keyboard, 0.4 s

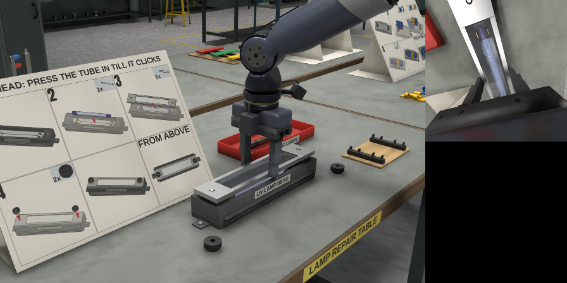R 91 399 874, 0 100 0, 71 0 -70, 59. Base. Camera 1316, 0 37 93, 100 0 0

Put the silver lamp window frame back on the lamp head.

> f8 w1 x7
